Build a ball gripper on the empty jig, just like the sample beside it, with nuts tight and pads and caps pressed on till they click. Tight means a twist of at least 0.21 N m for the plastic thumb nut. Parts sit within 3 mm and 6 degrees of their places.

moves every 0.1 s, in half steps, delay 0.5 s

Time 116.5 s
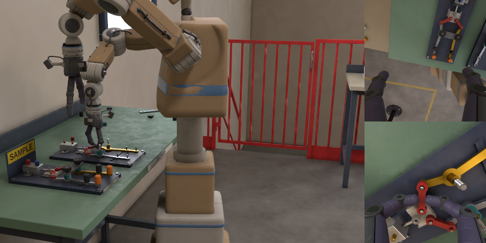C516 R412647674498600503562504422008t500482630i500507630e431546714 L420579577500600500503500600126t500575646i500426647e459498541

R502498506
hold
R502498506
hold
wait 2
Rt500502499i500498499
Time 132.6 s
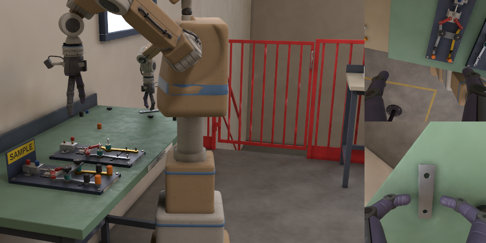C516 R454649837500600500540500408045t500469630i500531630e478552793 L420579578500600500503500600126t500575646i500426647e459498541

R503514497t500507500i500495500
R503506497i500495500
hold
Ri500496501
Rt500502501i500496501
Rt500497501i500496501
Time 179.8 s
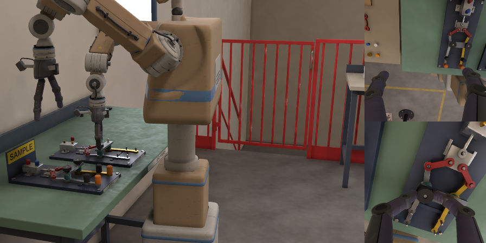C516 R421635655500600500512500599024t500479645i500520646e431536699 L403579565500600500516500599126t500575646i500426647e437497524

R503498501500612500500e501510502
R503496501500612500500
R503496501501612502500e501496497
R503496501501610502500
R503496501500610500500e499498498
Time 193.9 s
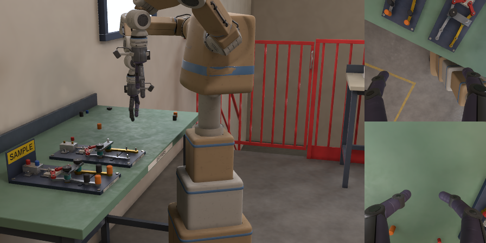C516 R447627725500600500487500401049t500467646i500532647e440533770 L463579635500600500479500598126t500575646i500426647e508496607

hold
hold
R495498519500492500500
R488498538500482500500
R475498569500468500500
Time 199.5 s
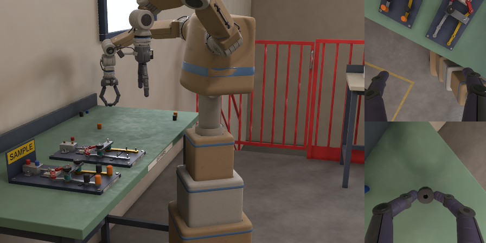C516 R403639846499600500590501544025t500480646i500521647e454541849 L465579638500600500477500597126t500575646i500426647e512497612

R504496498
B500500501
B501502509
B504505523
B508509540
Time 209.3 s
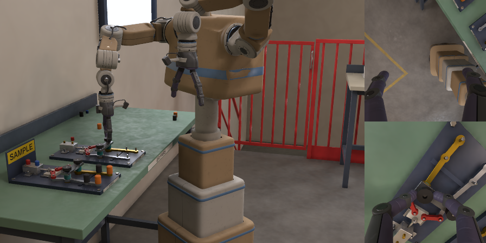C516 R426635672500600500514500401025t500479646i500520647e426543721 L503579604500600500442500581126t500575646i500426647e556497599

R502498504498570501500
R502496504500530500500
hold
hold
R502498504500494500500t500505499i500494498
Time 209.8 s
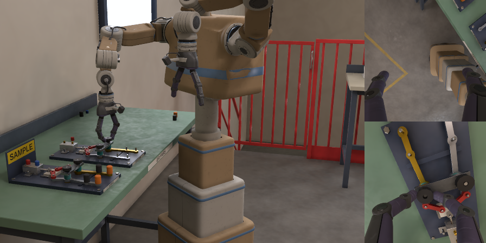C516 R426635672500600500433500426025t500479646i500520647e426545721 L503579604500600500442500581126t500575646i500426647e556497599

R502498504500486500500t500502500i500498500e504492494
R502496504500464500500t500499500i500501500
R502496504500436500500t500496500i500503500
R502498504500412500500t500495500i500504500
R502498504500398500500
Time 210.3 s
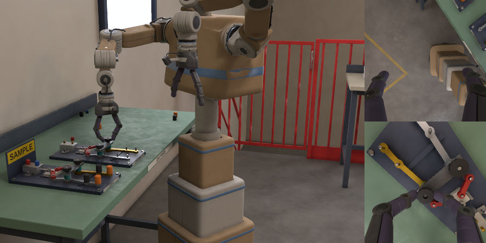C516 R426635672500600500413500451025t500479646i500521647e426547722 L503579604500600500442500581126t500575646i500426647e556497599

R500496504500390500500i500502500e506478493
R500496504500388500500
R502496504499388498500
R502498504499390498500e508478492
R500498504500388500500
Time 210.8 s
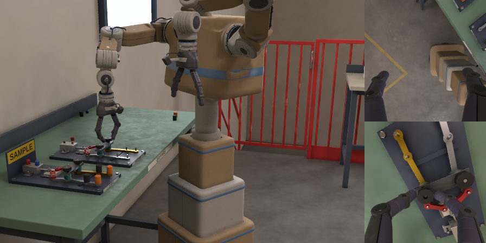C516 R426635672500600501448500415033t500475647i500524647e426543721 L503579604500600500442500581126t500575646i500426647e556497599

R500498504500390500500
R502498504500386500500i500499500
R501496502500388500500e502496495
R502496504500390500500
R500498504500390500500e497506499
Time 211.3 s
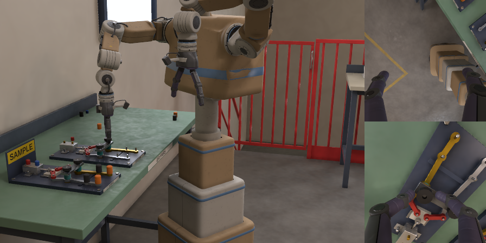C516 R426635672500600500542500409035t500474647i500526647e427537720 L502579604500600500442500581126t500575646i500426647e556497599

R501496502500386500500e501508497
R502498504500388500500
R502498504500390500500e505502496
R502496504500388500500e499506498
R500498504500390500500
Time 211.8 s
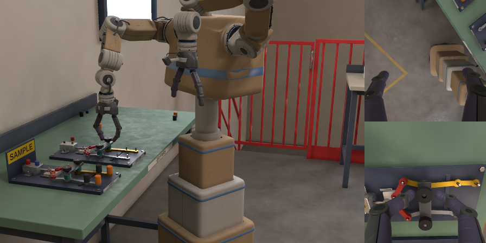C516 R426635672500600500597500475034t500474647i500525647e428534719 L503579604500600500442500581126t500575646i500426647e556497599

R500498504498388501500e502500499
R502498504500390500500e503504497
R502498504500388500500e501504497
R501496502500388500500e505504496
R502496504500390500500
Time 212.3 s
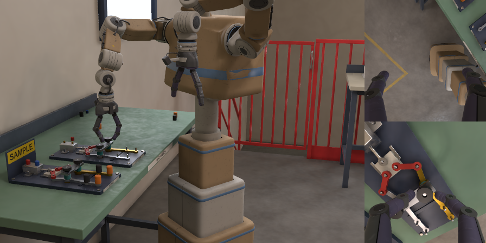C516 R426635672500600500567500574034t500474647i500525647e428535719 L503579604500600500442500581126t500575646i500426647e556497599

R502498504500388500500e503502497
R500498504500386500500e497506499
R500498504499388498500e494510502
R499496503500388500500
R502498504500388500500
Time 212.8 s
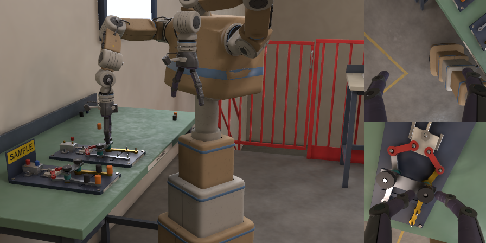C516 R426635672500600500485500599034t500474647i500525647e428535719 L503579604500600500442500581126t500575646i500426647e556497599

R502496504500396500500
R502498504500434500500
hold
hold
hold
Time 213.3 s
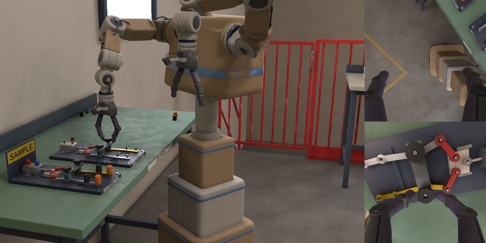C516 R426635672500600500409500542034t500474647i500525647e428534719 L502579604500600500442500581126t500575646i500426647e556497599

R502496504500504500500t500507500i500494500
R502496504500512500500
R502498504498534501500t500507499i500494499
R502498504497560499500t500502499i500498499
R502498504499588498500t500505498i500492497
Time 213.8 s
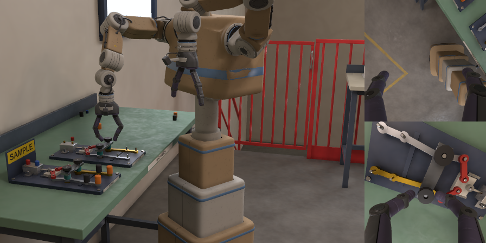C516 R426635672500600500400500494034t500474647i500525647e430531718 L503579604500600500442500581126t500575646i500426647e556497599

R500498504500606500500t500508497i500486495
R502498504500616500500t500511496i500482494
R502496504500616500500
R502496504500616500500i500484495
R502498504500618500500
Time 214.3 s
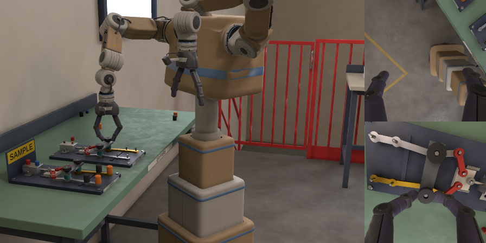C516 R426635672500600500403500524027t500480646i500523647e428533719 L503579604500600500442500581126t500575646i500426647e556497599

R503498503500618500500
R504496505500618500500
R504496505500616500500e501512497
R503498503500616500500
R503496503500616500500e505502496
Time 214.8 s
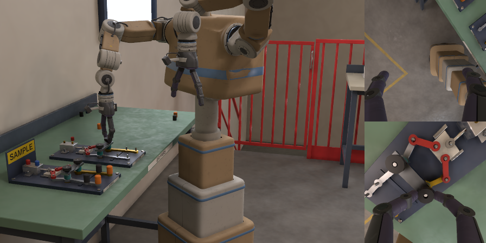C516 R426635672500600500459500591024t500480646i500521647e427539721 L502579604500600500442500581126t500575646i500426647e556497599

R503496503500618500500e507494495
R503496503500614500500e506494493
R503496503500614500500e505502496
R503496503498618501500e501502497
R503496503498616501500e501502497
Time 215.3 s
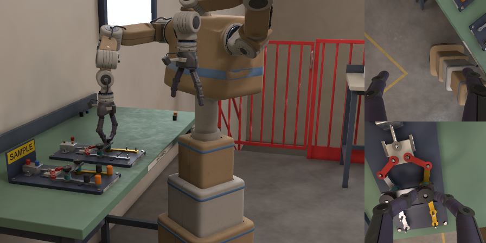C516 R426635672500600500567500575024t500480646i500520647e426544722 L502579604500600500442500581126t500575646i500426647e556497599

R503496501500616500500e505504496
R503496501499618498500e505500496 Le494500500
R503496501500616500500e507500495
R503496501498620501500e504498494
R503498503498616501500e502500499
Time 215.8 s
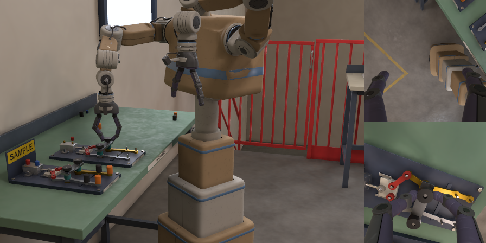C516 R426635672500600500600500492024t500479646i500520647e426543721 L502579604500600500442500581126t500575646i500426647e556497599

R502496504498618501500e502496499
R502496504499616498500
R501496502499618498500e503506501
R502496504500618500500
R502496504499608503500
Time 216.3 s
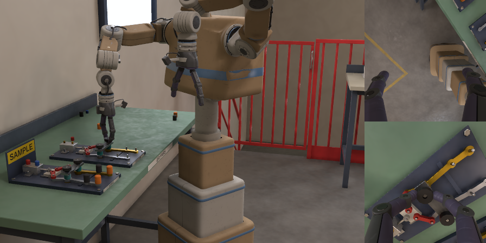C516 R426635672500600501545501411024t500479646i500520646e426543721 L503579604500600500442500581126t500575646i500426647e556497599

R502496504498572501500
hold
hold
R502496504500500500500
hold
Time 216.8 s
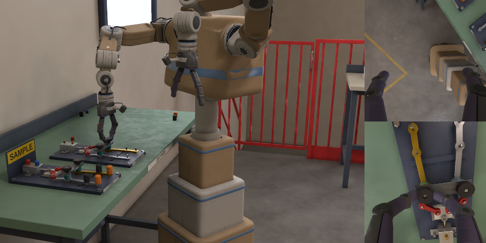C516 R426635672500600500438500421024t500479646i500520647e426545722 L503579604500600500442500581126t500575646i500426647e556497599

Rt500509497i500489496
R502496504500496500500t500503499i500496499
R502496504500488500500t500499500i500501500
R502496504500462500500t500497500i500503500
R502496504500434500500t500495500i500504500e505482496
R502496504500410500500
R502498504500396500500t500498500
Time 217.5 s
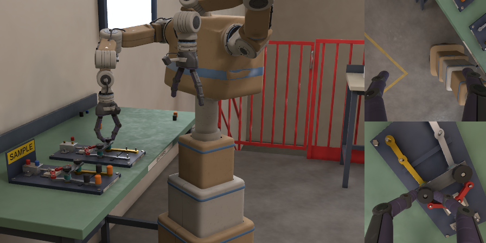C516 R426635672500600500422500437024t500480646i500520647e426546722 L503579604500600500442500581126t500575646i500426647e556497599

R502498504500388500500
R500498504500386500500
R500496504500386500500e510474492
R500496504500388500500
R502496504500386500500
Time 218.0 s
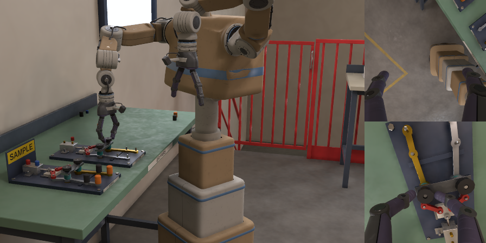C516 R426635672500600500463500407034t500474646i500525647e426542721 L503579604500600500442500581126t500575646i500426647e556497599

R502498504500386500500
R502498504500388500500e508494494
R501498502500388500500e507502495
R502498504500388500500e503502497
R501494502500386500500e505502496
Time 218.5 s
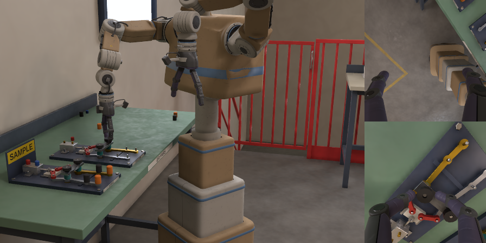C516 R426635672500600500550500413034t500474646i500525647e427537720 L502579604500600500442500581126t500575646i500426647e556496599

R502496504500386500500e499502498
R502498504500386500500e499504498
R500498504500386500500e499502498
R500498504500384500500e501502497
R501498502500386500500e505506496
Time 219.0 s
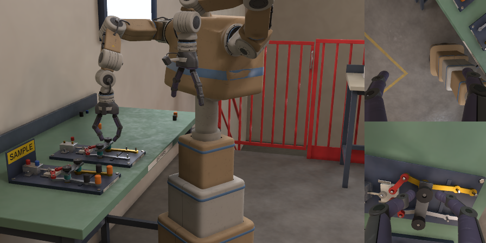C516 R426635672500600500600500505034t500474646i500525647e428534719 L502579604500600500442500581126t500575646i500426647e556497599

R501496502500386500500e505504496
R502498504500386500500e503502497
R502496504500386500500e505500496
R502498504500388500500e503504497
R502498504500386500500e499506498
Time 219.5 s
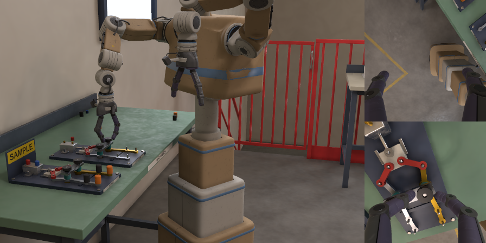C516 R426635672500600500549500587034t500474646i500525647e428535719 L503579604500600500442500581126t500575646i500426647e556497599

R500496504498384501500e499504503
R500496504500386500500 Le495500498
R500498504500384500500e505500496
R501496502500390500500
R502504506499418498500
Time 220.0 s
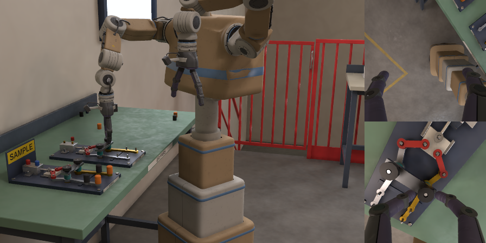C516 R426635672500600501453499588034t500474646i500525647e428535719 L503579604500600500442500581126t500575646i500426647e556497599

R501498502500446500500
R502498504500474500500
R502496504500490500500
hold
hold
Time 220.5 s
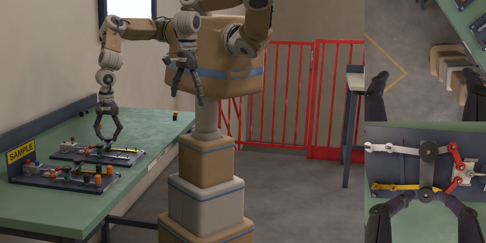C516 R426635672500600500402500518034t500474646i500525647e429534719 L503579604500600500442500581126t500575646i500426647e556497599

R499498503500504500500t500506500i500494500
R499498503500512500500
R502498504500536500500t500506500i500494500
R502498504498562501500t500502499i500497499
R502498504498588501500t500505498i500491497
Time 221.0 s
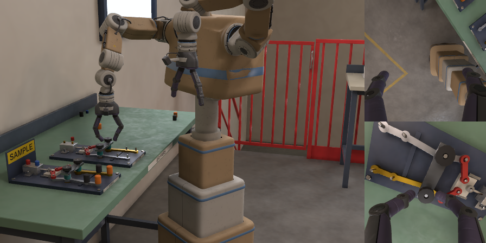C516 R426635672500600500400500492034t500474646i500525647e429532718 L503579604500600500442500581126t500575646i500426647e556497599

R502498506500608500500t500508497i500485495
R502498504500618500500t500510497i500483494
R502496504500618500500t500509497
R502496504500620500500t500510497i500483494
R503496503500618500500
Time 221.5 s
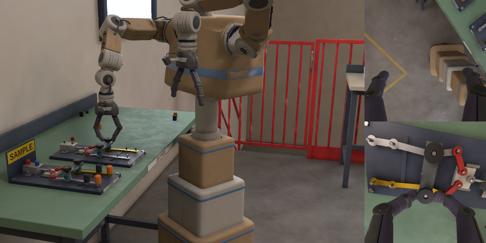C516 R426635672500600500405500531026t500479646i500522647e428535719 L503579604500600500442500581126t500575646i500426647e556497599

R504496505500620500500
R504496505500616500500e502512499
R503498503500616500500e506504498
R503496503500618500500e505502496
R503496503500618500500e505504496
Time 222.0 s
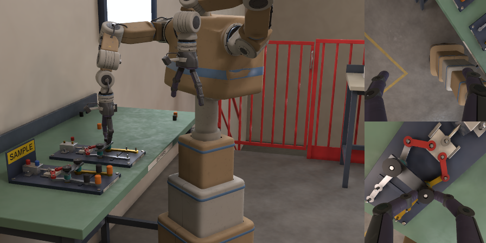C516 R426635672500600500480500598024t500480646i500521647e426541721 L502579604500600500442500581126t500575646i500426647e556497599

R503496503500618500500e506500498
R503496503498620501500e502500495
R503496503498618501500e500502496
R503496501500616500500e507502495
R503496501499618498500e503500492
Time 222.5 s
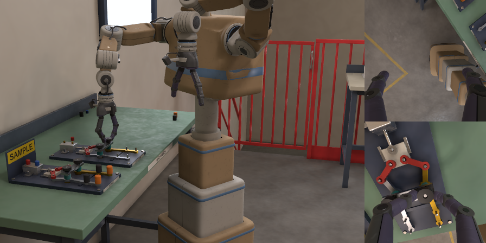C516 R426635672500600500566500575024t500480646i500520647e426543721 L503579604500600500442500581126t500575646i500426647e556497599

R503496501500620500500e507498497
R503496501498618501500e503498497
R503496501498618501500e502500495
R501496502497618499500e499500498
R501496502499618498500e503500497
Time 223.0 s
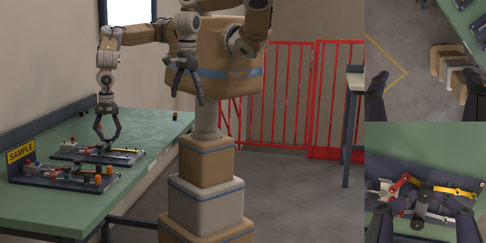C516 R426635672500600500596500471024t500479646i500520647e426543721 L503579604500600500442500581126t500575646i500426647e556497599

R501496502500618500500t500511496i500486495
R501496502500618500500e504504494
R502496504498620501500e500498500
R502496504498618501500
R502496504498612501500e499512503
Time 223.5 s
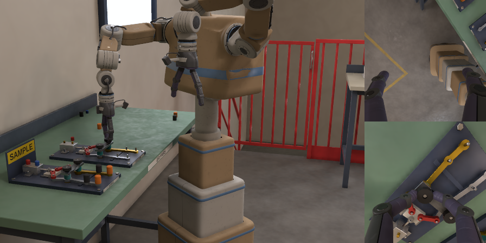C516 R426635672500600500533500406024t500479646i500520647e426543721 L503579604500600500442500581126t500575646i500426647e556497599

R502496504500572500500
hold
R502496504500506500500t500509497i500487496
Rt500506498i500491497
Rt500505498i500493497
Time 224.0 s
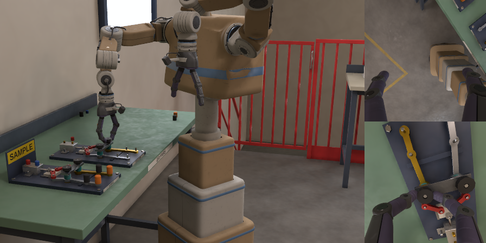C516 R426635672500600500429500430024t500480646i500520647e426545722 L502579604500600500442500581126t500575646i500426647e556497599

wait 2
R502496504500496500500t500503499i500496499
R502496504500488500500t500500501i500500501
R502496504500462500500t500498500i500502500
R502496504500436500500t500496500i500504500
R500496504500410500500t500496499
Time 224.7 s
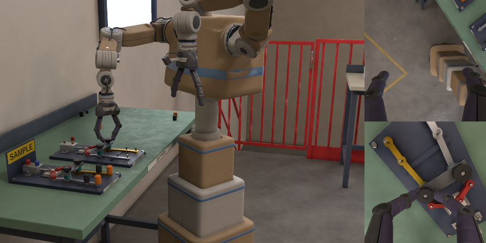C516 R426635672500600500420500440025t500479646i500521647e426545722 L503579604500600500442500581126t500575646i500426647e556497599

R502496504500394500500t500497500i500503500
R500498504500388500500e508476492
R500498504500388500500i500500499
R502498504500384500500
R502496504499386498500e510474492
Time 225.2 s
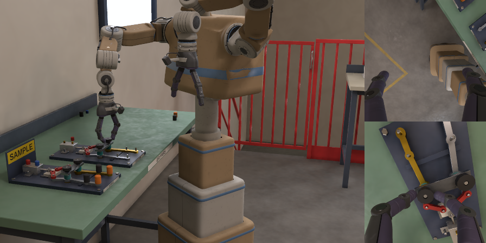C516 R426635672500600500451500413032t500476646i500524647e426543721 L503579604500600500442500581126t500575646i500426647e556497599

R502496504499384498500
R500496504500384500500e508492494
R502498504500386500500e501506497
R502498504500388500500e499506498
R502498504500386500500e503504497
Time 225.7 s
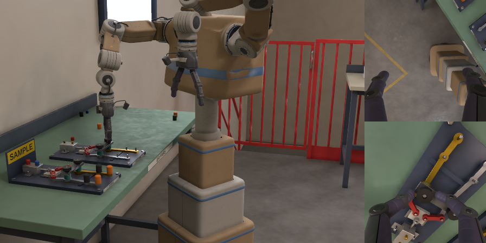C516 R426635672500600500548500412035t500474646i500525646e428536720 L503579604500600500442500581126t500575646i500426647e556497599

R500498504500384500500e503502497
R500496504500386500500e505498496
R502498504500384500500e500500496
R501496502498384501500e501500497
R501498502500386500500e498506496
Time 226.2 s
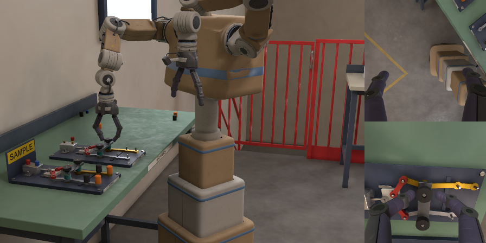C516 R426635672500600500600500495035t500474646i500525646e428535719 L503579604500600500442500581126t500575646i500426647e556497599

R501498502500386500500e498506496
R502498504500384500500
R500494504498386501500e504496498
R502498504500384500500e501506497
R502498504500386500500e497510499
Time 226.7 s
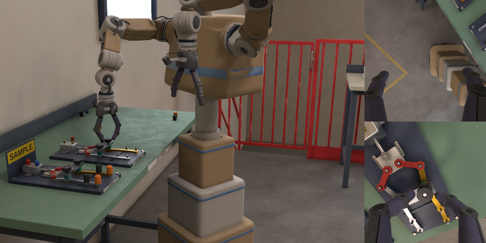C516 R426635672500600500565500576035t500474646i500525646e428535719 L503579604500600500442500581126t500575646i500426647e556497599

R502498504500384500500e501506497
R502496504500386500500e503502497
R502500504500384500500
R501496502498384501500e507490495
R500496504500388500500
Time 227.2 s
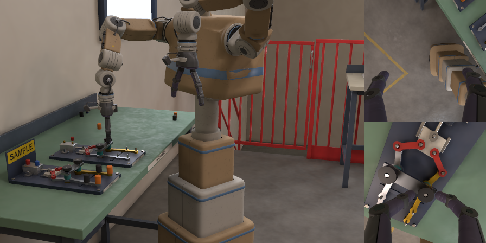C516 R426635672500600500460500592035t500474646i500525646e428535719 L503579604500600500442500581126t500575646i500426647e556497599

R500498506500416500500
R502500504500444500500
R501498502500472500500
hold
hold
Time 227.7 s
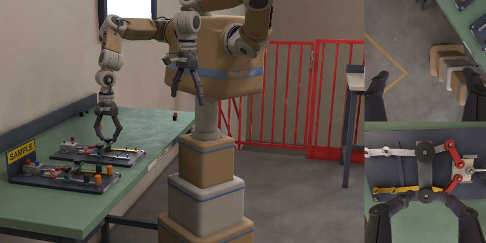C516 R426635672500600500401500517035t500474646i500525646e429533718 L503579604500600500442500581126t500575646i500426647e556497599

hold
R502498504500504500500t500506500i500496501
R502498504500512500500
R502498504497536499500t500506500i500495500
R502498504498562501500t500506500i500494500
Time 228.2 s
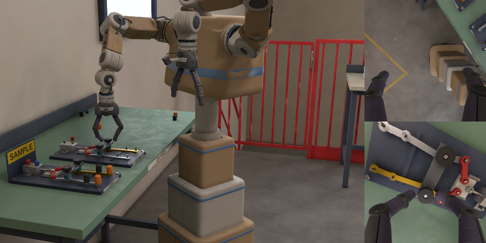C516 R426635672500600500400500490035t500474646i500525646e430531718 L503579604500600500442500581126t500575646i500426647e556497599

R500498504500588500500t500503499i500494498
R500498504500606500500t500506497i500488496
R500498504500614500500t500510496i500483494
R502498504500620500500t500511496
R502496504500620500500
R503496503500618500500
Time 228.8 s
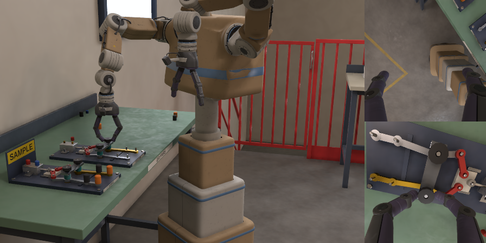C516 R426635672500600500402500522026t500480647i500523648e429534719 L503579604500600500442500581126t500575646i500426647e556497599

R504498505500618500500
R504496505500620500500
R503496503500616500500e504510498
R503498503500618500500e506502498
R503496503500618500500e505500496
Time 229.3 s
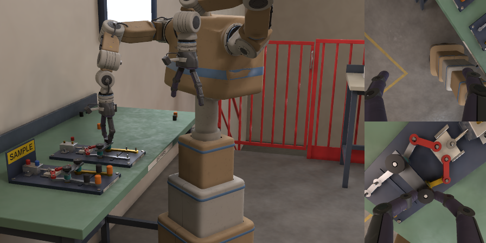C516 R426635672500600500467500594024t500480646i500521647e427541721 L502579604500600500442500581126t500575646i500426647e556497599

R503496503498620501500e501504497
R503496503500618500500e505502496
R505496502500618500500e507498495
R505496502500618500500
R505496502498618501500e501504497
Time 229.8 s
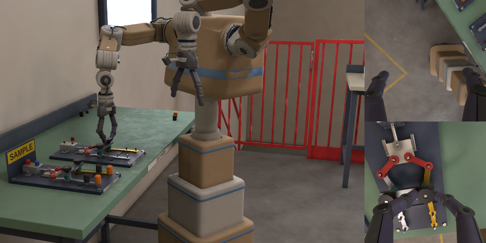C516 R426635672500600500564500577024t500480646i500521647e426543721 L503579604500600500442500581126t500575646i500426647e556497599

R503496501498618501500e504498498
R503496501498618501500e504494494
R503496501499618498500e505498496
R503496501499618498500e505498496
R503496501500616500500e505502496
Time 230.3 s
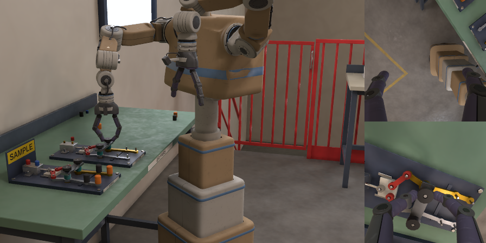C516 R426635672500600500600500493024t500479646i500520647e426544721 L502579604500600500442500581126t500575646i500426647e556497599

R503496501498618501500e502504499 Le494500500
R501496502498618501500e502504499
R501496502498618501500e504498498
R502496504500620500500
R502496504500608500500
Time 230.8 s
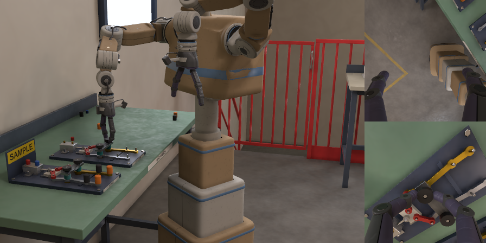C516 R426635672500600500535500406024t500479646i500520647e426543721 L502579604500600500442500581126t500575646i500426647e556497599

R502496504500572500500
R502496504498530501500
hold
hold
hold
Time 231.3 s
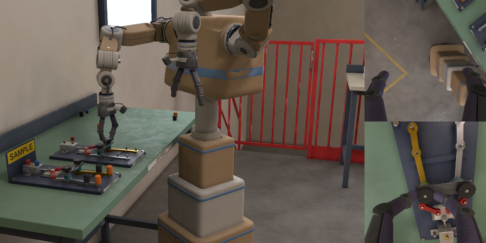C516 R426635672500600500438500422024t500479646i500520647e426545721 L503579604500600500442500581126t500575646i500426647e556497599

hold
hold
R502494504
hold
hold
R502496504500496500500t500509497i500489496
